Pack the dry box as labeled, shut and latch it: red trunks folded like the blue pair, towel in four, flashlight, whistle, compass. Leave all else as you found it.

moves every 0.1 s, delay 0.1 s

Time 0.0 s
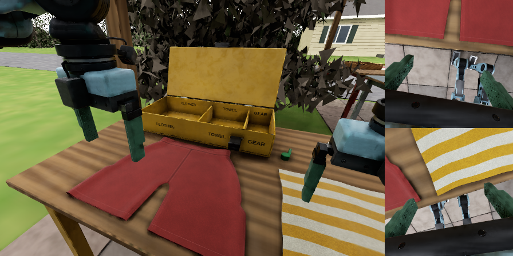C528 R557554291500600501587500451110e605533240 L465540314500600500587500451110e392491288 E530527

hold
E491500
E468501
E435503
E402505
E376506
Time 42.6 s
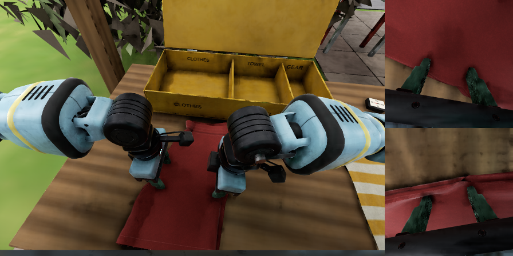C552 R515608293487599502487501401059e600560291 L482608297514599499487500401059e396548290 E500552

L500503500
hold
R500504500500500500494 L500503500500501500493
hold
hold
hold
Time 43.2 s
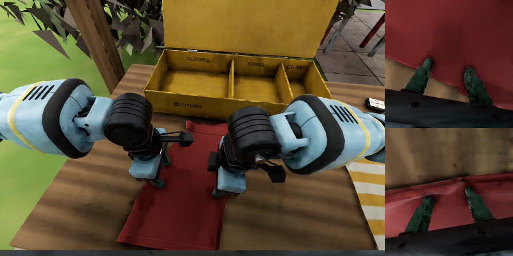C552 R515608293487599503487501401053e600560291 L482608297514599498487500401053e396548290 E500552

R500504500499500500493 L500503500500500500494
hold
R500504500500500500493 L500503500500500500493
hold
R500504500500500500494 L499503500500500500494
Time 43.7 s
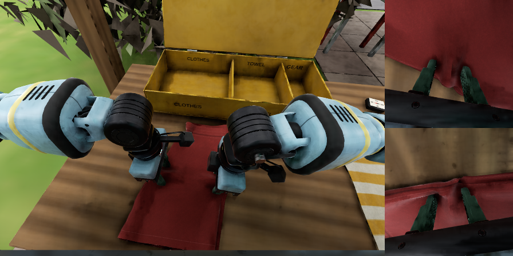C552 R515608293486599502487501401040e600560291 L482608297513599498487500401041e396548290 E500552

hold
R500504500499500500494 L500503500500500500494
hold
R500504500500501500493 L500503500500500500493
hold
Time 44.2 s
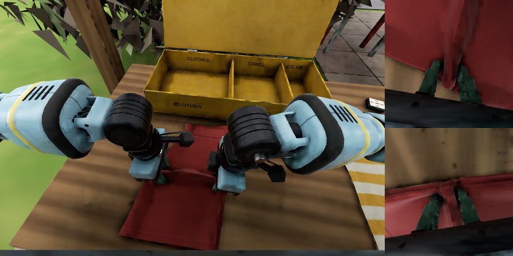C552 R515608293486599502487500401030e600560291 L482608297514599499487500401030e396549290 E500552

R500504500500500500493 L499503500500500500493
hold
R500504500499500500493 L499504500500500500493
hold
R500504500500500499493 L499504500499500501493
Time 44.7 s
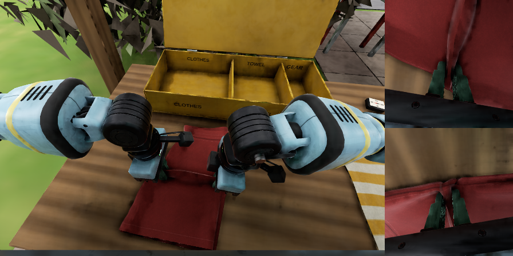C552 R515608293486599502486500401013e600560291 L482607298514599499487501401013e396548290 E500552

R501504500500500499493 L499504500499500501493
L499505499
hold
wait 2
R500501500 L499502500
R500497501500500500500 L499497500500500500500
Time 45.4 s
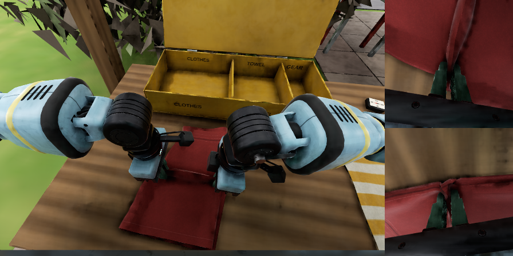C552 R515607293487599503486501401009e599560291 L482607298514599499487501401008e396548290 E500552

R500490501 L500491500
R501483500501500500500 L500484500501500500500
R501477500502500499500 L500476500502500500500
R500472501502500499500 L499472500502500500500e499481501
R500470501502500500500e498480505 L500470501502500500500
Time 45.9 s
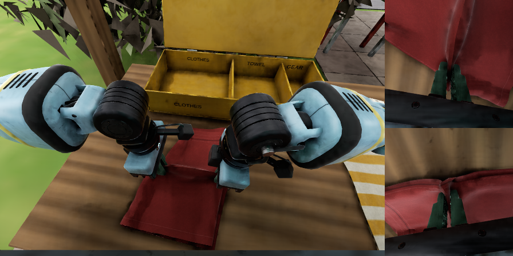C552 R515599293487599505486503401007e599556292 L482599297514599501487503401008e396545290 E500552

R501469501502500500500 L500470501502500500500
R501469501503500500500 L501469501503500500500
R500471500502500499500 L500470501
R499471501502500499500 L500470502502500500500
R500471504503500499500 L500470503503500499500
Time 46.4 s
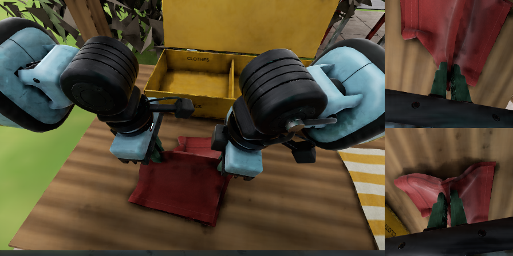C552 R515582293488599509486507401007e598546294 L482582298514599505487507401008e396534290 E500552

R500471506504500499500 L500470506504500499500
R500470509504500499500 L500471510504500499500
R500471512505500499500 L500472513505500499500
R501473515505500499500e501472498 L501473515506500499500
R501474518506500499500e503468496 L501474517506500500500
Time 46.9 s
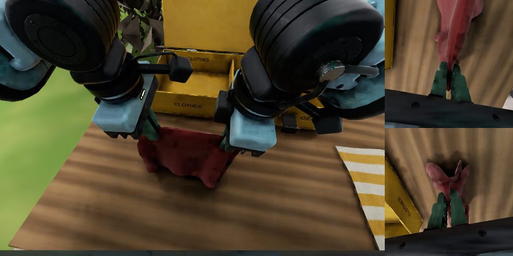C552 R515568297489598516486514402007e595536296 L482568302516598512487514402008e396527289 E500552

R501474519507500499500e501475496 L501475518507500500500e502491500
R501476520507500499500e499483498 L501476520507500499500e501486497
R501477521507500499500 L500477522507500499500
R501476522507500499500 L500476522508500499500
R500477522508500499500e499480496 L500476521508500498500
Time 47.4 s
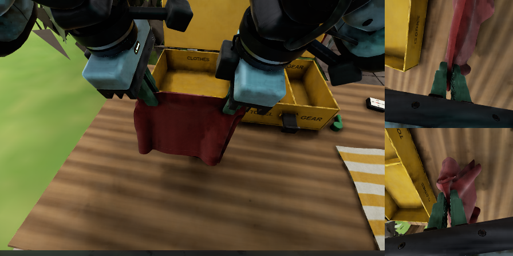C552 R516553309490595529487527405007e595523294 L482553313517595525487527405008e397519288 E500552

R501477522508500499500e500475493 L500476522508499498500
R501476522508500499500e499480494 L500477522508499499500
R501477521507500499500e497487497 L500478522507500499500
R501477521507500499500 L500476521507500499500
R500481518507500499500 L500479518507500499500
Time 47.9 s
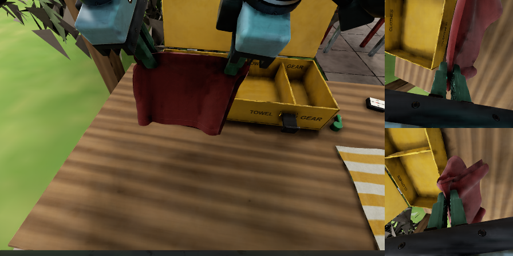C552 R516541319492591540487539409007e594514292 L482541324519591537488539409008e399514287 E500552

R501485514505500499500 L500484515506500500500
R501489510504500499500 L500488511504500500500
R501492507 L500493507503500499500
R500496504 L500497503
R500499501501500500500
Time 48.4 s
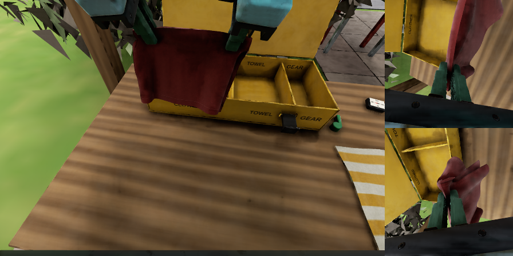C552 R516534327493588547488547412007e593511291 L482534331520587545489548413008e400512287 E500552

hold
R501500500
hold
hold
hold
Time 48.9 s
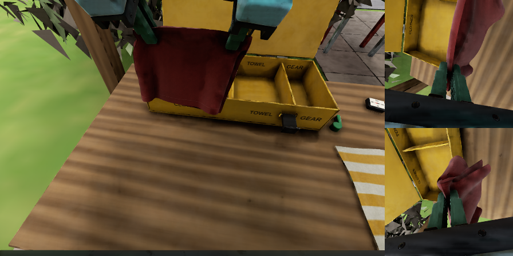C552 R516534327493587548488547413007e593511291 L482534331520587545489548413008e400512287 E500552

hold
hold
hold
hold
hold
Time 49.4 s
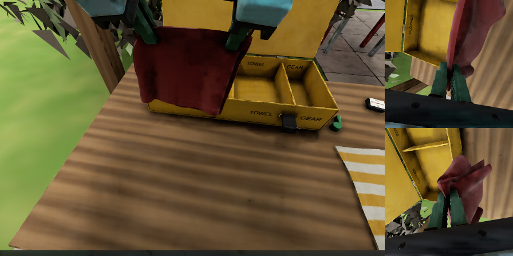C552 R516534327493587548488547413007e593511291 L482534331520587545489548413008e400512287 E500552

hold
hold
hold
hold
hold
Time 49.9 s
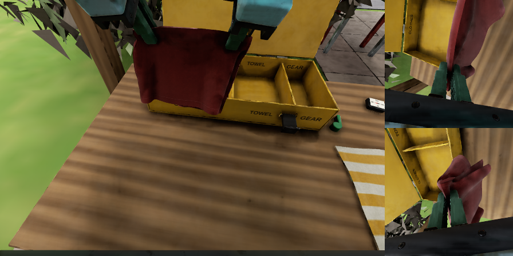C552 R516534327493587548488547413007e593511291 L482534331520587545489548413008e400512287 E500552

hold
hold
hold
hold
hold
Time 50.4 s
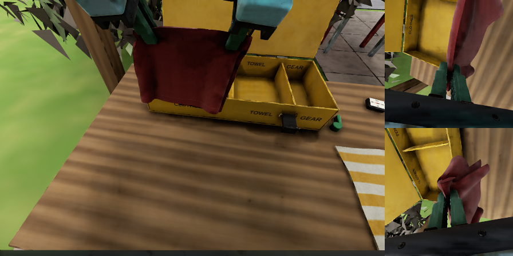C552 R516534327493587548488547413007e593511291 L482534331520587545489548413008e400512287 E500552

hold
hold
hold
hold
hold
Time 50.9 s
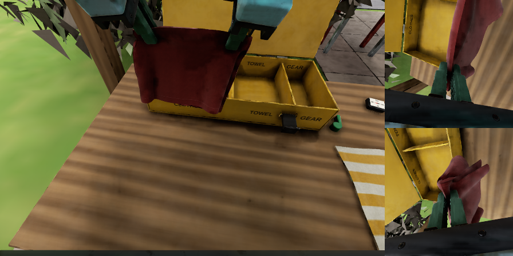C552 R516534327493587548488547413007e593511291 L482534331520587545489548413008e400512287 E500552

hold
hold
hold
hold
hold
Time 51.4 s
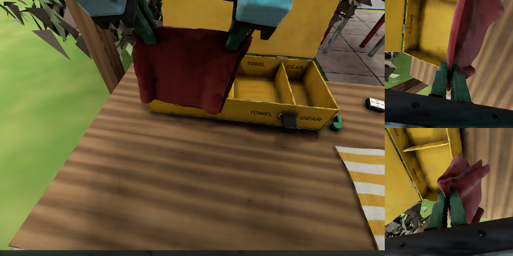C552 R516534327493587548488547413007e593511291 L482534331520587545489548413008e400512287 E500552

hold
hold
R500500503 L500499504
R501499507501500500500 L501499508501500500500
R502500513503500500500 L502500513503500500500
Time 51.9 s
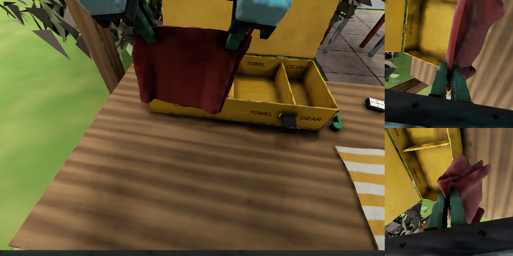C552 R516534328493587548488547413007e593511291 L482533333520587545489548413008e400512287 E500552

R502500519504500499500 L502500518504500500500
R502499525504500499500 L502499524504500499500
R502499529505500499500 L502498530505500499500
R503499531506500499500 L503498531506500499500
R503498530506500499500 L504498530506500499500e508500504
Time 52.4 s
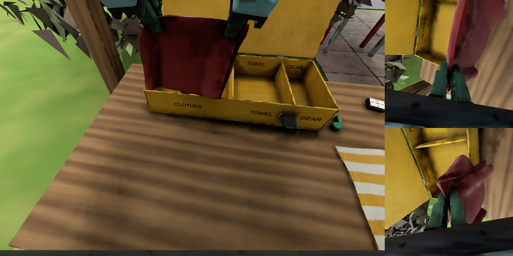C552 R517533340494584555489554416007e592512292 L483533345521583551489554417008e403514289 E500552

R504498530506500499500 L503498531506500499500
R503499531506500500500 L503499531506500499500
R503501531506500500500 L503500531506500499500
R504500531505500499500 L503499531506500499500
R504501530505500499500 L503501530505500499500
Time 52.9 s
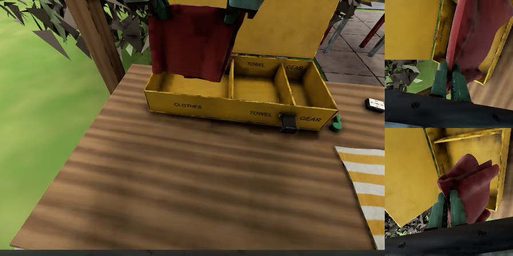C552 R518534357495578563489562422007e590514294 L485533362522577559490562422008e408516292 E500552

R503502530505500500500 L503502530505500499500
R503504530504500500500 L504503530505499500500
R504505530504500499500 L504505530504499500500e515502504
R504506529504500499500 L504507529503500499500
R504507528503500500500 L503507528503500499500
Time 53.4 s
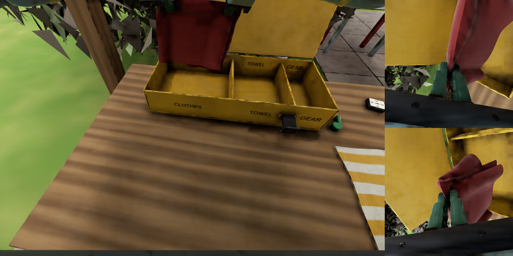C552 R520535374496573568490568427007e586517296 L487535378522573565490568427008e416518295 E500552

R504507528 L504508528503500500500
R504510528502500500500 L504509528503500500500
R504510529503500500500 L504509528
R504510529 L504510528502500499500
R504512527502500499500 L504511527
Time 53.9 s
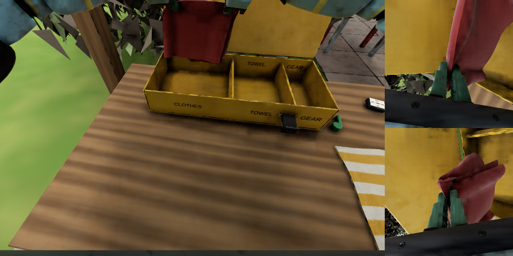C552 R522540389496570571490570430007e580521298 L489540394523571567490570429008e427522298 E500552

R503515524502500499500 L504514525502500500500
R503519520502500500500 L503519521502500500500
R502524515 L502523516502499500500
R501527509 L501527510
R500529504 L500527504
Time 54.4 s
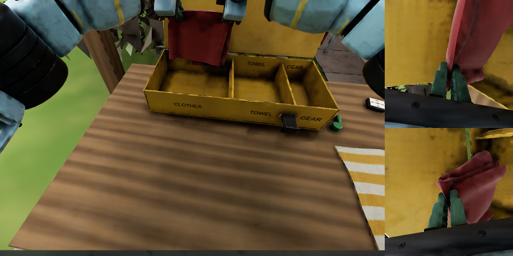C552 R524549400496569572491572431007e573526301 L490549404523569569491572431008e442527300 E500552

R500525502 L500525502
R500520501 L500520501
R500514500 L501514500
R500510500 L500509500
L500504500
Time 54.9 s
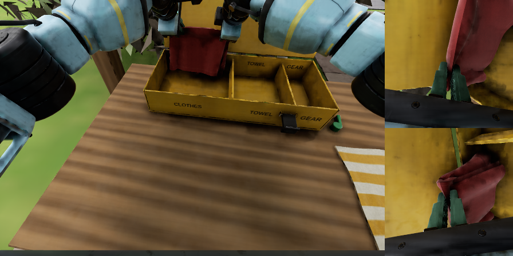C552 R524562401496569572491572431007e574533301 L490561406522569569491572431008e440534301 E500552

hold
hold
hold
R500500500
hold
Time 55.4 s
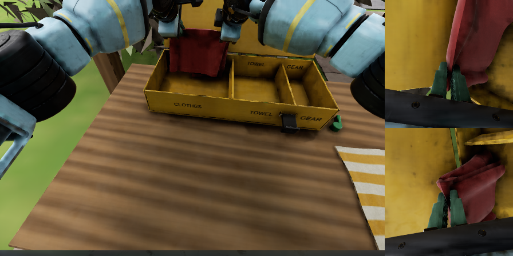C552 R524562401496569572491572431007e574533301 L490562406522569569491572431008e440534301 E500552

hold
hold
hold
hold
hold
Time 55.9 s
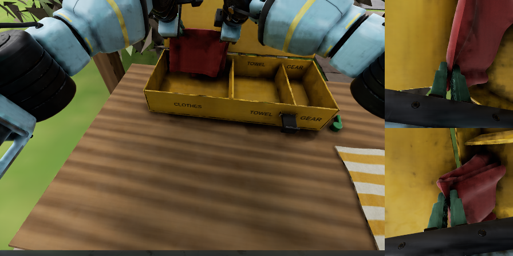C552 R524562401496569572491572431007e574533301 L490562406522569569491572431008e440534301 E500552

hold
hold
hold
hold
hold
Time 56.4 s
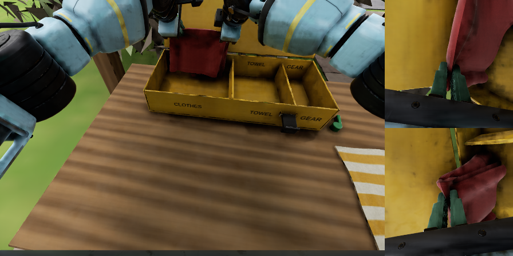C552 R524562401496569572491572431007e574533301 L490562406522569569491572431008e440534301 E500552

hold
hold
hold
hold
hold
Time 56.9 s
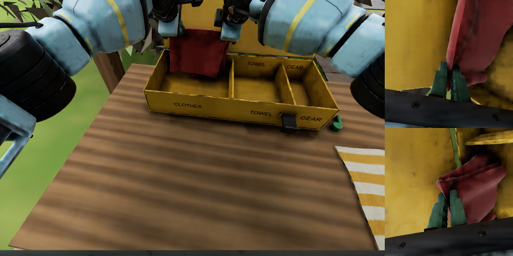C552 R524562401496569572491572431007e574533301 L490562406522569569491572431008e440534301 E500552

hold
hold
hold
R500502498 L500502499
R500504496499500500500 L500504497499500500500
R500507494498500500500 L499507494498500500500e494499501
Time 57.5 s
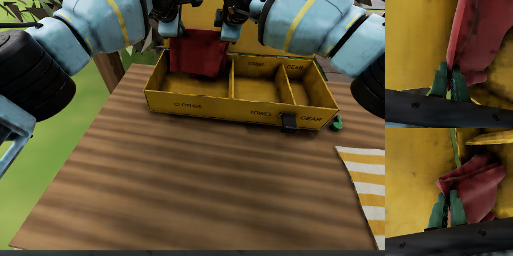C552 R524563401496569572491572431007e574533301 L490562406523569569491572431008e440534301 E500552

R500509492497500501500 L499510492497500500500e491500500
R499513488495500501500 L498513488495500500500e489502501
R499517485493500501500 L498517485494501501500
R498514484494500501500 L497514484494500501500
R498514483493500501500 L497515483493500501500
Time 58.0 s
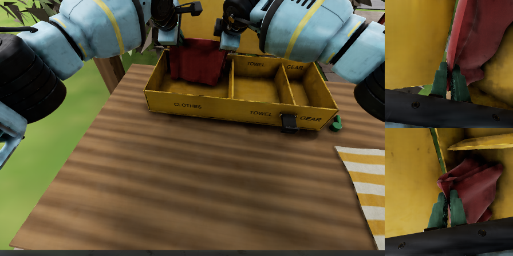C552 R523569396495574567490566426007e577535301 L490569400522574564490567426008e435536301 E500552

R498515482493500501500 L497514483492500501500
R498515482492500501500 L497514482492500501500
R498515483492500500500 L497514482492500501500
R497514483492500501500 L498514482492500501500
R497515482492500501500 L498515483492500501500
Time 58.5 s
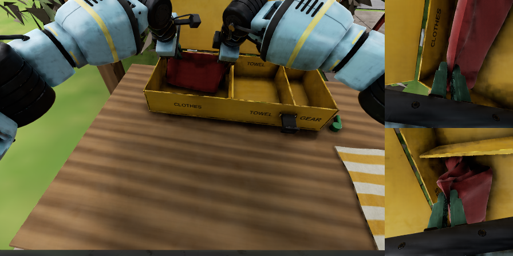C552 R522577387494582557489556418007e580538300 L488577391521582553489556418008e429538301 E500552

R497515482492500501500 L497515483492500501500
R497515483491500501500 L497515482491500501500
R497515483491500501500 L497515482491500501500
R498515483491500501500 L498516483491500502500
R498515483491500501500 L498516483491500502500e499502500
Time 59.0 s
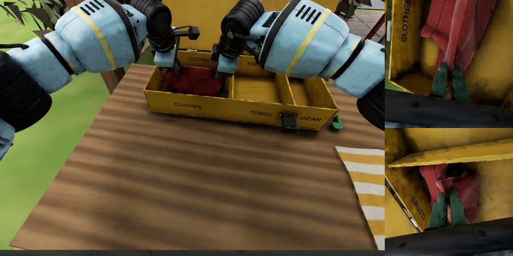C552 R521584378492589545488544411006e581541300 L487584382519589541489544411008e426541300 E500552

R498515483491500501500e501503500 L498515483491500501500e499502500
R497515483491500502500 L497514484491500501500e499504500
R497514484491500502500 L497514484491500501500e501505501
R498515485491500501500 L498515485491500501500
R498512487491500501500 L498513486491500501500
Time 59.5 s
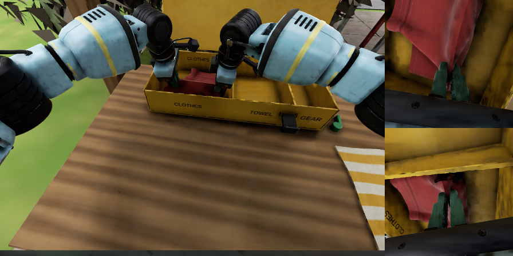C552 R519593368490596528487526404006e582544300 L486593372517595524488527404008e426543300 E500552

R498513487491500501500 L498513486491501502500
R499511489492500501500 L499511488492501502500
R499509491493500501500 L499509491493500501500
R499506493495500501500 L499506494495499500500
R499504496497500500500 L499504496497500500500
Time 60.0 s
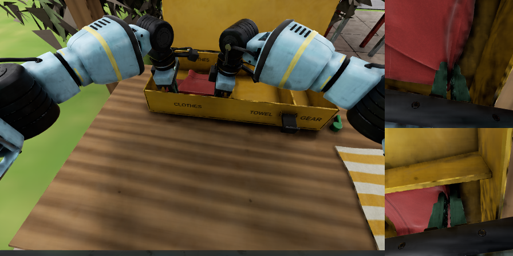C552 R519599362488598513487511402006e580547300 L485599366515598510487512402008e428546300 E500552

R500502498
L500501499
hold
hold
R500500500500500500503 L500500500500500500505
hold
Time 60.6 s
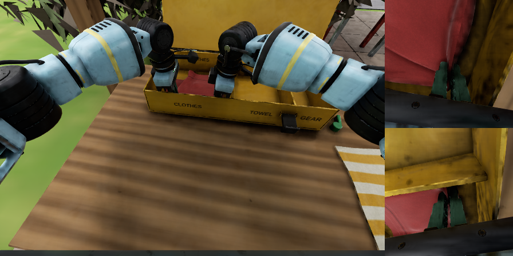C552 R518600360488599510487509401006e580547300 L485600365515599507487509401008e428546300 E500552

R500500500500500500508 L500500500500500500508
hold
R500500500500500500509 L500499500500500500508
hold
R500499500 L500498500
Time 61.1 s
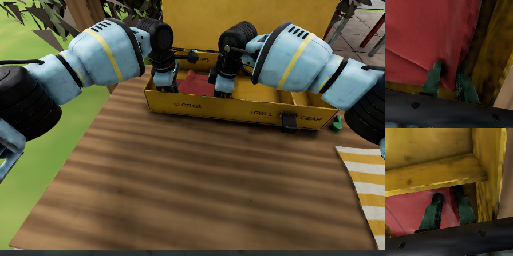C552 R518600360488599511487509401026e580547300 L485600365515599507487509401026e428546300 E500552

R500494500 L500495500
R500488500501500500500 L500489500
R501479499502500500500 L500480500502500500500
R501472498502500500500 L500472500503500500500
R503463496503500499500 L497463497503500500500e488480498
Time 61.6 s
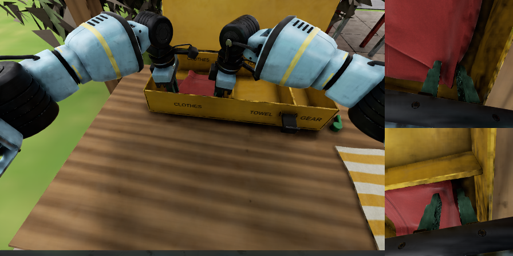C552 R519595360488599512487510401026e581545300 L485595365515598508487511401026e427544300 E500552

R506458492504500499500 L493457493504499499500e481477497
R509458487505498499500 L488457490505497499500e475479495
R511463483505495499505 L485462488505495499505e472483493
R511478481503490498500 L484475488503490498500
R508489482502485498500 L484485489501486498500
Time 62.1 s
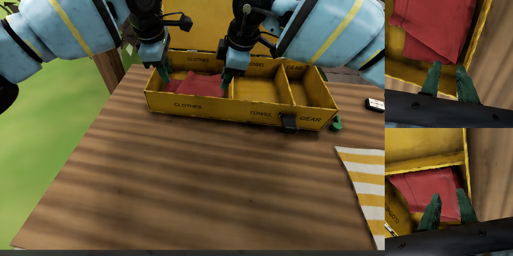C552 R522575355489597519490518402031e589535298 L480574361516597517491519402028e416534298 E500552

R506497483501483497500 L484493490500484498500
R506499484500483497500 L485495490500483497500
R506500484499483497500 L485497490500483497500
R506502484499483498505 L485498491499483498500
R506503484499483498500 L485499492499483498505
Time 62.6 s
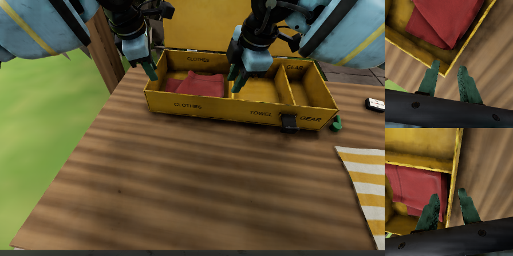C552 R526572346488597519518521404031e597534295 L473569356514596523518520404031e405533294 E500552

R507503485500483497500 L485499492499483498504e485498493
R506503485500483497500e509500495 L486499492499484497500e485497493
R505503485499484498500e509499495 L486499492500484497500e486498493
R505502485499484498500 L486499492500483498500
R505505485499483497504 L486502491499483498503
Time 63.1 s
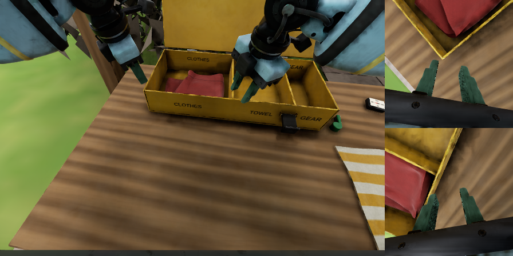C552 R529573337487598514551519416036e603535292 L464568351511596527551518416035e397531290 E500552

R505503486500483497500 L487500492499483497500
R506504485499483497500 L486501491499483497500
R506504485499483498500 L486500491499483498500
R506504485499483498500 L486500492499483498503
R506504485500484497500 L486500492499484498500
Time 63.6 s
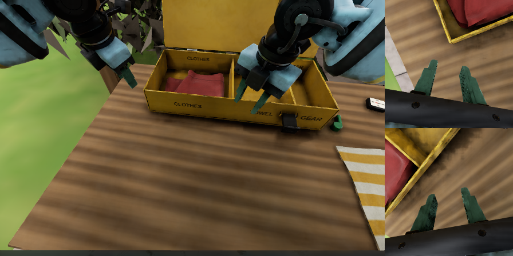C552 R532575329488599509576515436040e607536290 L456568346506596528576514437038e390532286 E500552

R506504485500484497500 L486500491499484498500
R506504485499483497505 L486500491500483497500e490497492
R506504485499483498504 L486500491500483497503
R506504485499483498500 L486500491499483498500
R506505485499483497500 L486502491499483498500
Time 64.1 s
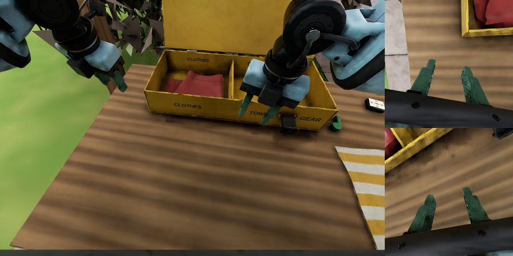C552 R536578321491599505592510463045e610537287 L448569342502596529593509464044e384533282 E500552

R506504486500483497500 L486500491499483498500
R506504485500483497503 L485500491499484497503
R507503485499483497500 L486500491500484497500
R507503485499484497504 L486500491500483498500
R507504486499484498500 L486500491499483498500
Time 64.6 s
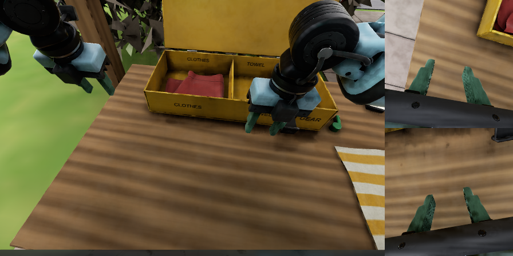C552 R539580313495600502600505495047e613538285 L440569337497596528600504494047e379533278 E500552

R506504486499484498500 L487500491499484498503
R505503488500486498500 L488500492499486498500
R504502490500488498500 L491500494499488498500e494497494
R503501493500492498500e502497499 L493500496500492499500
R502501495500495499500 L496500497500495500500
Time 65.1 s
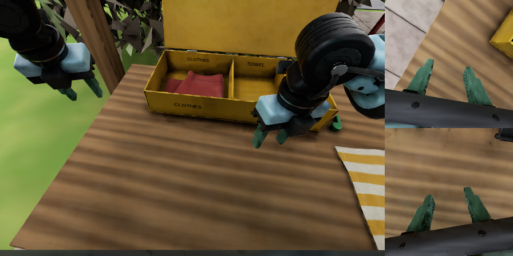C552 R543581305499600501598501522049e616539283 L433569332494597525597501523050e376533274 E500552

L498499499
hold
hold
B499499499
B499496497
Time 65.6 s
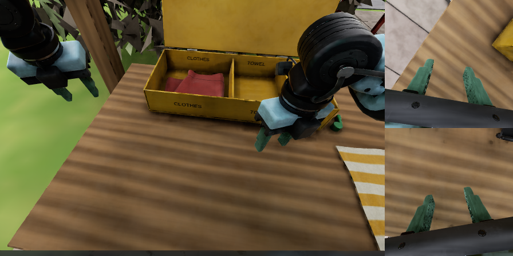C552 R543581304500600501596500526049e617538283 L432568331493597525596501527050e375532273 E500552

B497492493
B496487489
B495483486
B493479483
B492475480
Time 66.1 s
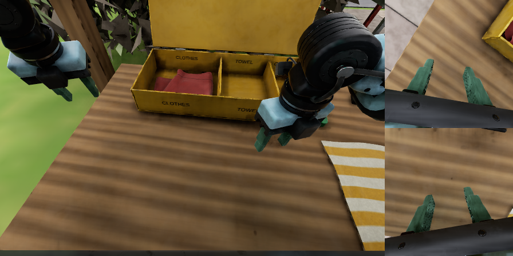C552 R543581304500600501596500526049e615538284 L432568332493597525596501527050e374532272 E500552

B491472477
B490469474
B488467472
B488465471
B488464470
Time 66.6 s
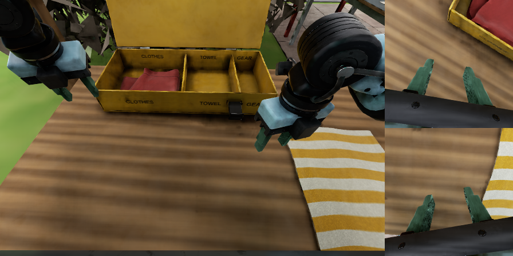C552 R543581304500600501596500526049e617538282 L432568331493597525596501527050e375532273 E500552

B487463469
B487463468
B487463468
B487463469
B488464470
